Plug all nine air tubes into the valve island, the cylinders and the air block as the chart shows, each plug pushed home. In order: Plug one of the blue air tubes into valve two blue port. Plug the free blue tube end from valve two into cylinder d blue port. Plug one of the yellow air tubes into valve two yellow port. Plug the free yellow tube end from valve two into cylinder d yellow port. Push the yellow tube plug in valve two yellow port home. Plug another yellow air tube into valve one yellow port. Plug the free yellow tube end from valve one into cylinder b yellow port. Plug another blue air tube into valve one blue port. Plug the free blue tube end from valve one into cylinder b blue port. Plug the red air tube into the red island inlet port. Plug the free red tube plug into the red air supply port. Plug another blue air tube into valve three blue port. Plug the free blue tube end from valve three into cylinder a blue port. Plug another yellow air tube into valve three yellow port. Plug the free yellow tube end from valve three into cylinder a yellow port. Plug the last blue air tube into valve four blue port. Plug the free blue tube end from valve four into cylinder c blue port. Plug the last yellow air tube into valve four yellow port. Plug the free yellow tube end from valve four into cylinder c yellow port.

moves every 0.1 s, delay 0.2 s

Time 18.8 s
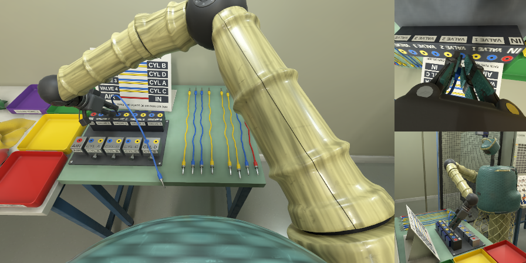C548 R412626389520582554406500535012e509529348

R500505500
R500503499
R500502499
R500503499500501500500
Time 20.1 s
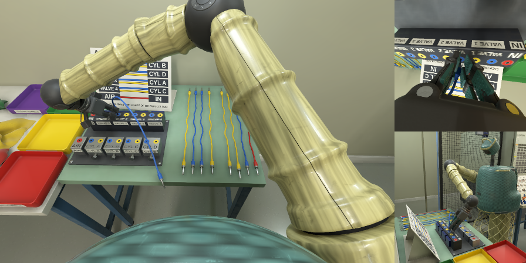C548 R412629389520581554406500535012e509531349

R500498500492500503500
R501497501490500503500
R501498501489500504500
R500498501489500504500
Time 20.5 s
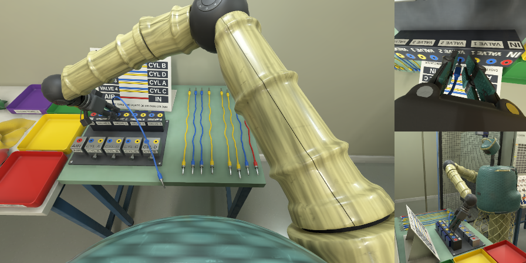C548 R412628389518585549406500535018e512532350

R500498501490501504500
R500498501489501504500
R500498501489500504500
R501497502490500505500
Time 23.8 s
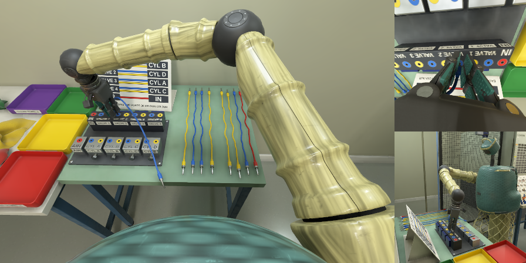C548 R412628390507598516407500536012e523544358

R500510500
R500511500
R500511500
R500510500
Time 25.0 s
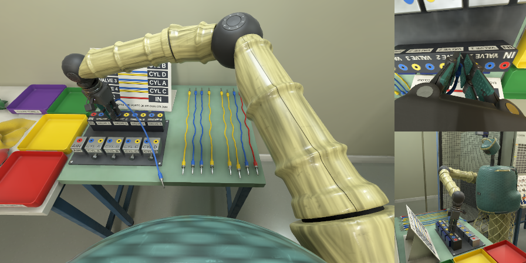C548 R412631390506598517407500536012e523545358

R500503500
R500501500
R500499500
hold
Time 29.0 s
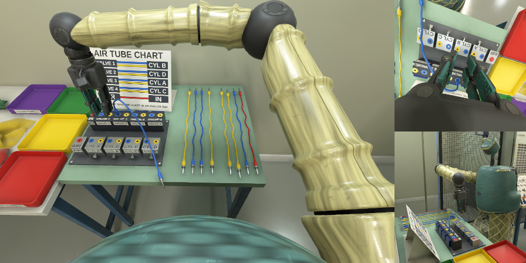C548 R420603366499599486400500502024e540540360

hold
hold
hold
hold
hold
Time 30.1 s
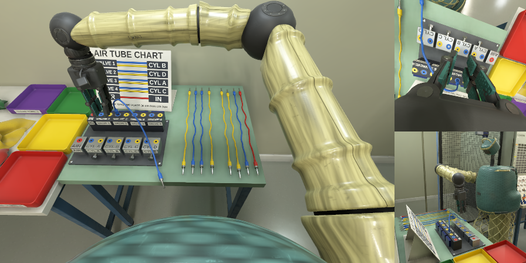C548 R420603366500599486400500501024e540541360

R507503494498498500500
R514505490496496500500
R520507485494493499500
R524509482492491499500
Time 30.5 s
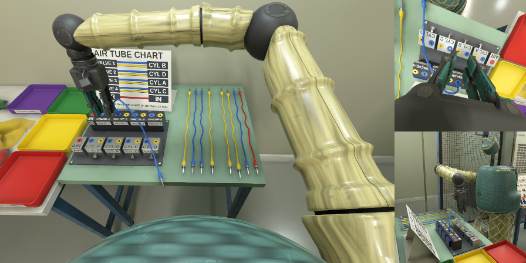C548 R423604364500599484400500499024e542541361

R526509480491490499500
R529509479490490499500
R529509477490490498500
R528510478490490497500
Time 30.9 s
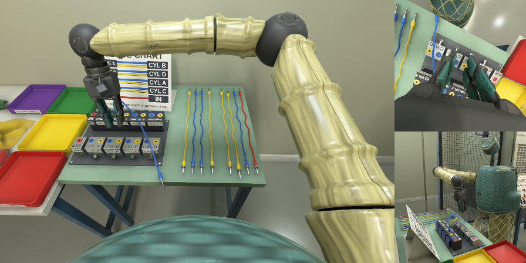C548 R433608356504596473401500486024e550547363

R526512478490491497500
R526514478491492497500
R526515478491492497500
R525519479491493497500
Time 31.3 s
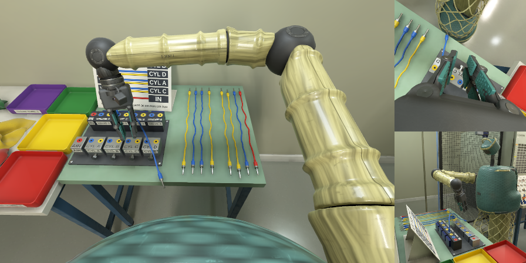C548 R445613347511591461404500472024e558554364

R523523480492495497500
R521526482493496497500
R519527483493496497500
R517528484493497497500
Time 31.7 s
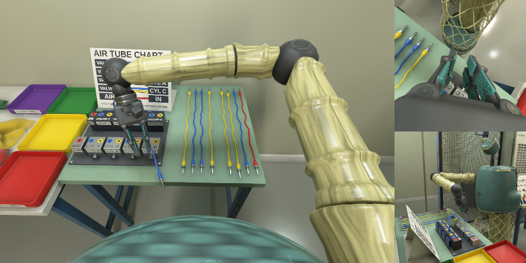C548 R456622338519586452407500463024e565562365

R515528485494497497500
R514526486495497497500
R513523487496498497500
R510516491497499498500
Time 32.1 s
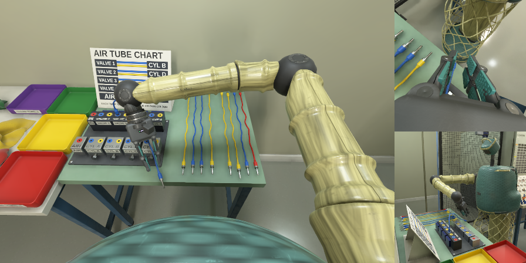C548 R463634331525580445409500459024e568571365

R506509495498499499500
R503504498499499500500
hold
hold
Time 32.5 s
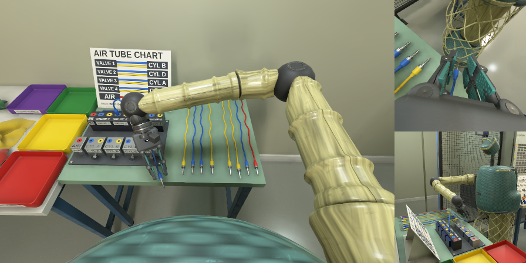C548 R467640327528577442410500457024e570577365

hold
R499502501
R499505502
R499508502
R499511502
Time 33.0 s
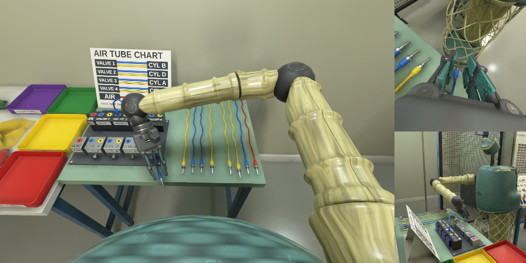C548 R467641328528577442410500457024e570577365

R499512502
R499511502
R498509502
R499507501
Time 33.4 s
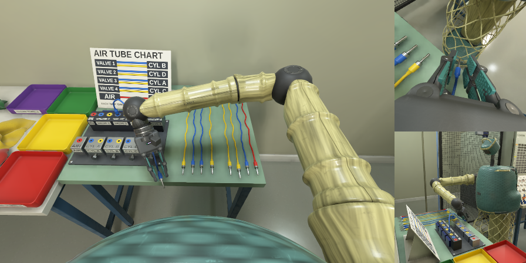C548 R467646329528577442410500457024e569580365

hold
R500501500500501500500
hold
hold
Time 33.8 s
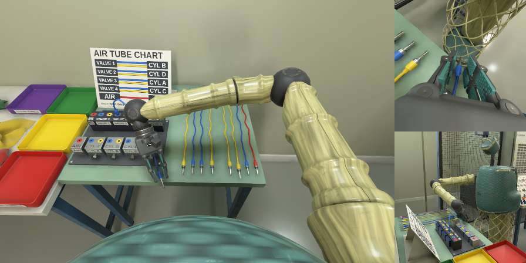C548 R467648329528577442410500457024e569581365

hold
R500500500500500500475
hold
hold
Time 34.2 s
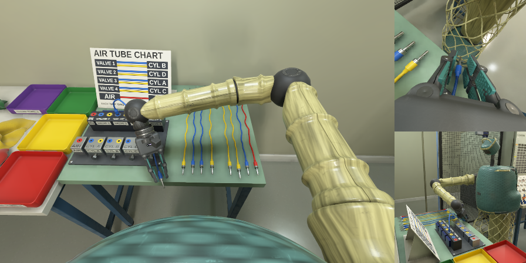C548 R467648329527577442409500458024e569582365

hold
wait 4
R499495500501500500500
R499489500503500501500
R499479500506499503500
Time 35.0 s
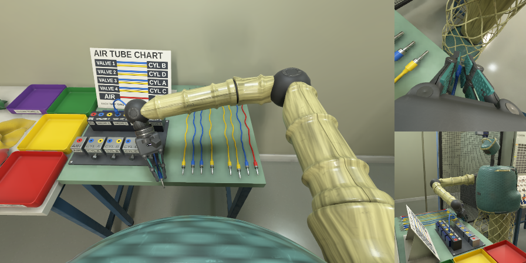C548 R467648329527577442409500458012e569582365

R499471501508499504500
R499470503511501505500
R498474504512503506500
R497476506512504506500
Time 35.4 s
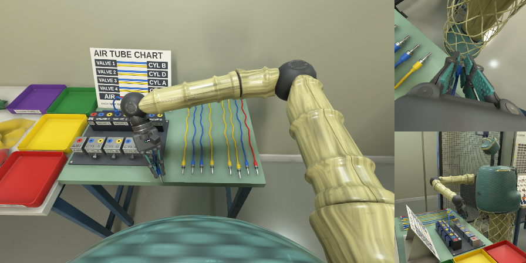C548 R466640330525582449410500457012e571574365

R497478507512506505500
R496481507511508504500
R496484508511509504500
R495486508511510504500
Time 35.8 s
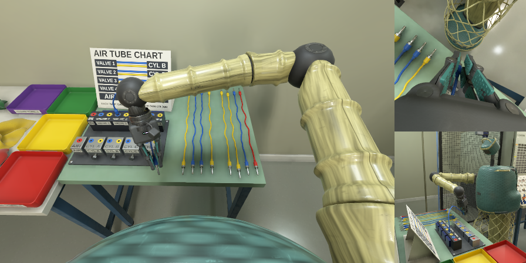C548 R465629332515592464407500463012e576562364

R494488508510510503500
R494489508510511502500
R494490509510511502500
R494492509510511502500
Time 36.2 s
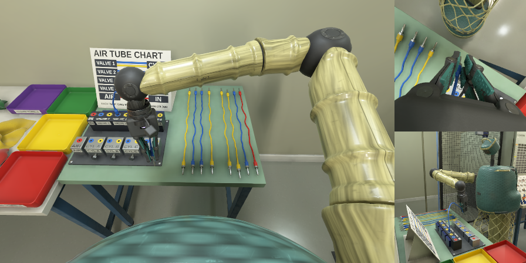C548 R463623336506597478403500477012e578553362

R494494509510511501500
R493496509510511501500
R492498510510511500500
R490499512510511500500
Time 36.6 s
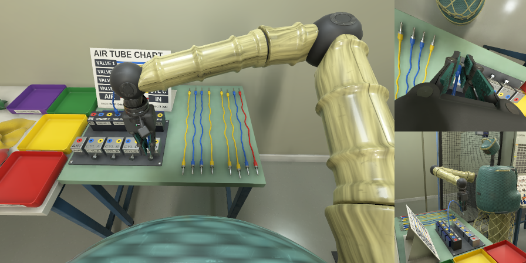C548 R460619340501600492400500494012e578545360

R488500514510511500500
R487502515510511499500
R488503516509511498500
R488503518509512498500e477492499
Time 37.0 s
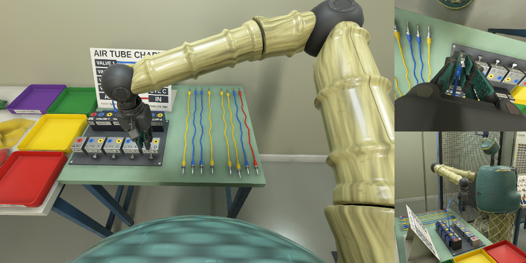C548 R456619345501600507401500511012e572538360

R488505518509511498500
R490509515508509498500
R492512513507508498500
R495512509505505499500
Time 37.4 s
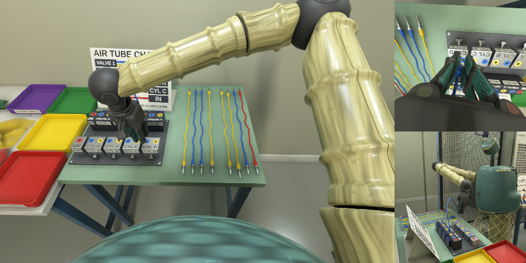C548 R451621352506598519404501528012e562534359

R499509505503502499500
R500505502
hold
R500500499
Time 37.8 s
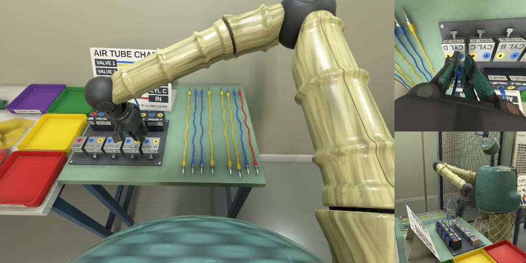C548 R449626357510596526406500535012e556534359

hold
hold
hold
R500500500501501500500
R500500500503501499500
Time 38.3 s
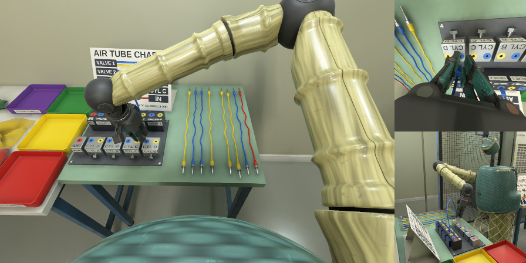C548 R449626357510596526406500535012e556534359

R499502499505500498500
R499504499506500498500
R499505499505500498500
R500505500
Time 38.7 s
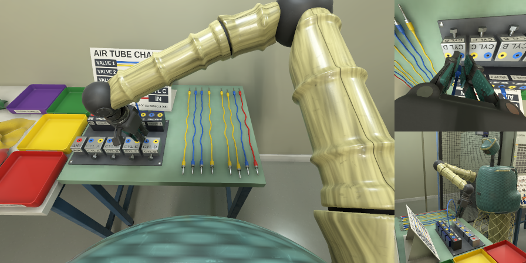C548 R449627357512594531407500536012e554532359

R500505500
R501505500
R500505499
R500505499
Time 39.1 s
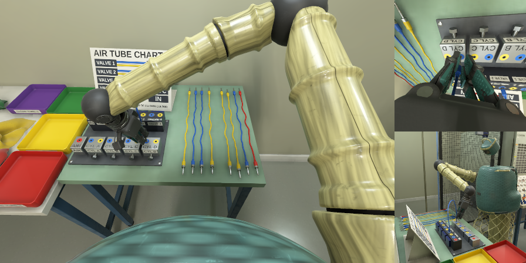C548 R449629357513593534407500536012e551532358

R500506500
R500505500
R500504500
R500504501
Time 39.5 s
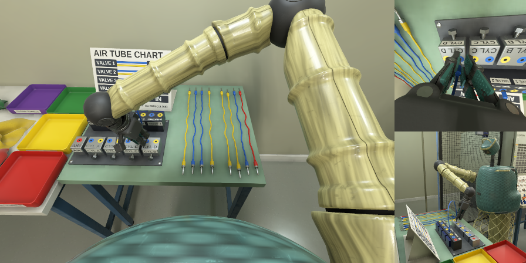C548 R449631357513593534407500536012e551533359

R499504501
hold
hold
hold
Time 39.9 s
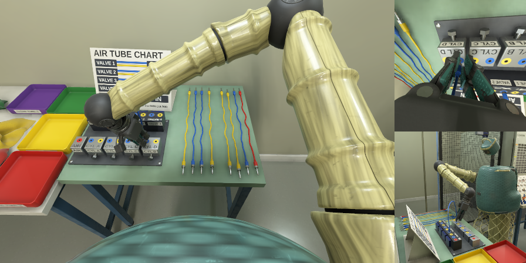C548 R448632357514593534407500536012e550534359

R500500500498500502515
R500500500495500503505
R500500501492500504500
R501500501489500505500
R501500500490500504500
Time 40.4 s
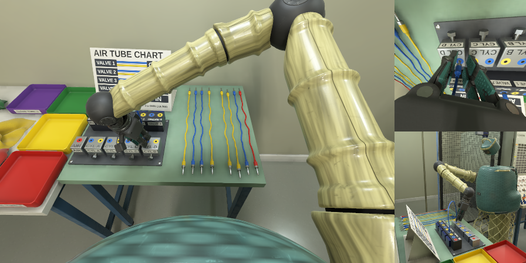C548 R449633357512594531407500536027e552535360

R501500501493500503500
R499500500
hold
hold
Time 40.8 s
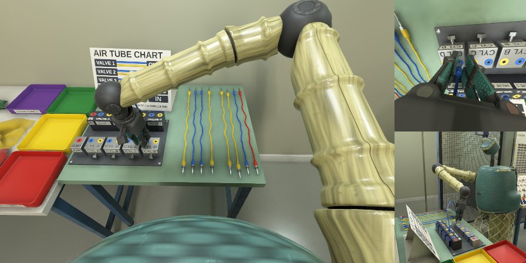C548 R449632357506598518407499536017e559540361

hold
R500500500500500500482
hold
hold
hold
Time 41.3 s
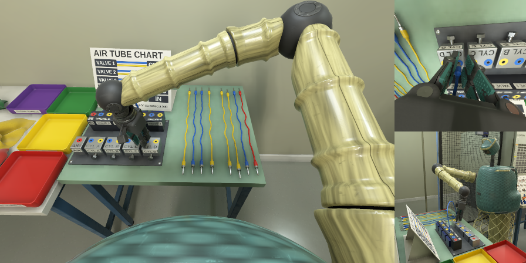C548 R449633357506598517407499536017e560541361

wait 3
R500501500
R500503500e501506502
R500505500
R500506500499500500500
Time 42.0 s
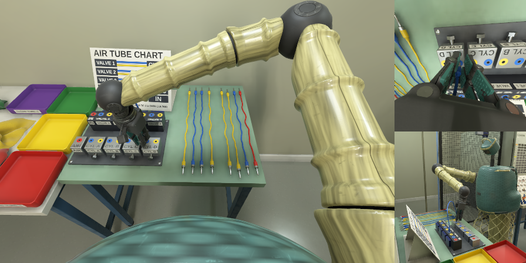C548 R449633357506598517407499536012e560541361

R500507500
R500509499
R500510499
R500511499
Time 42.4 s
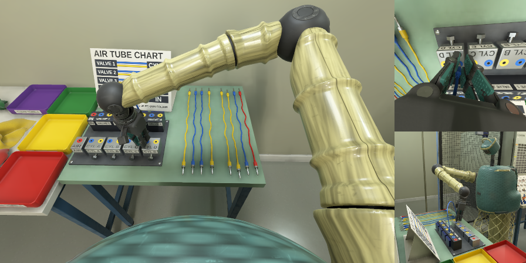C548 R449634357506598517407499536012e559543362

R500510499
R500509499
R500508499
R500507499
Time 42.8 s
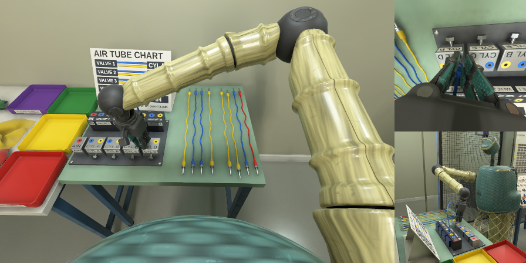C548 R449636357506598518407499536012e559544362

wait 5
R500505499
R500502500
R500500500
R500498499
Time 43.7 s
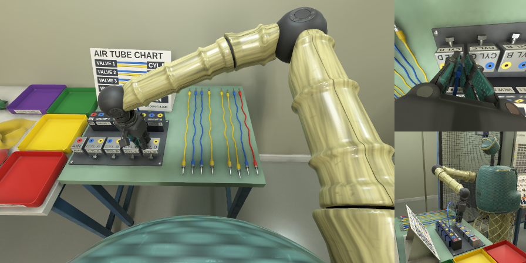C548 R449637357506598518407499536012e559544362

R500497499
hold
R500497499500500499500
hold
hold
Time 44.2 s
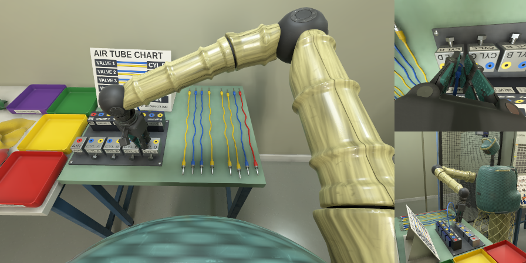C548 R449636357506598516407499536012e560544362

R499494496500499500514
R498490493500499500512
R497484488500501500500
R495481484499502500500
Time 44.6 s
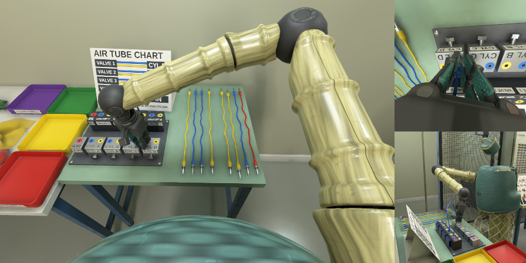C549 R449636356506599516407500535016e559544362

R497476481497504501500
R501473481495507502500
R511476486495511502500
R520482492495514502500
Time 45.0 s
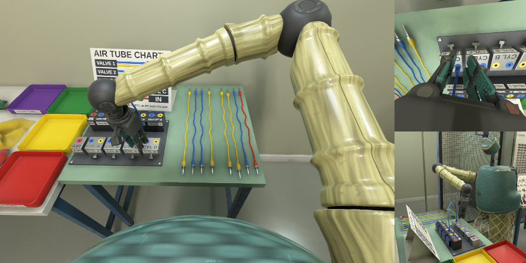C548 R447627350506599514408500538024e559539361

R525485495496515502500
R527487496496515502500e532498496
R526489496496514502500
R525491497497514502500
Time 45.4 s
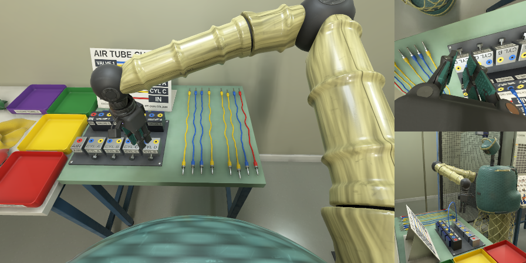C548 R454618345504600507417500555024e568535359

R523490498497513501500
R520490498498511501500
R514493499499508501500
R508496500499505501500
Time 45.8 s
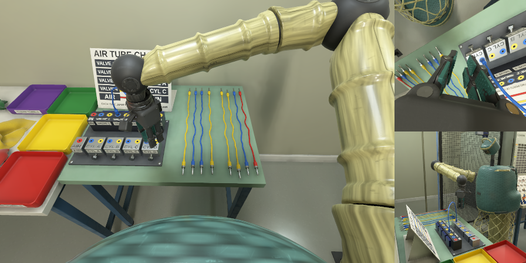C548 R465614344502600502430500572024e582534357

R503498500
hold
hold
R502500502499502500500
